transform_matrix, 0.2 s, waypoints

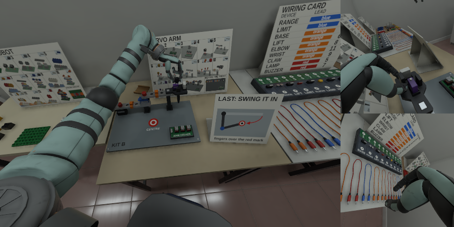R 481 -369 1087, -5 -29 -96, 95 -32 5, 12, tips 13 22 105, 13 57 106, 6 36 62. L 601 140 965, -47 -29 -83, -42 90 -7, 5, tips 13 -27 104, 13 -53 105, 6 -37 53. Base. Head 17 39. Camera 199 25 1262, 57 23 -79, 29 -96 -7
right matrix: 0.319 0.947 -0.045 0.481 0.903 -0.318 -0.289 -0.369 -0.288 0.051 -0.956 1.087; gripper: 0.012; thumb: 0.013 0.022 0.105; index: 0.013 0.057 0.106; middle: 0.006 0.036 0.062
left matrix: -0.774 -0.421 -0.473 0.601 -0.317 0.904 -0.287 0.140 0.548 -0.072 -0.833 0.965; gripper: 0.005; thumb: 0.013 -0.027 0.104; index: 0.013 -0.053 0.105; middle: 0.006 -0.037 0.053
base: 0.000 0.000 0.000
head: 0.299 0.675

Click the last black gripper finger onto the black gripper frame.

right matrix: 0.319 0.947 -0.046 0.482 0.903 -0.318 -0.290 -0.369 -0.289 0.051 -0.956 1.087; index: 0.013 0.057 0.105
left matrix: -0.811 -0.416 -0.412 0.600 -0.333 0.907 -0.260 0.140 0.481 -0.074 -0.873 0.956; gripper: 0.000; thumb: 0.013 -0.037 0.101; index: 0.014 -0.044 0.102
head: 0.298 0.675
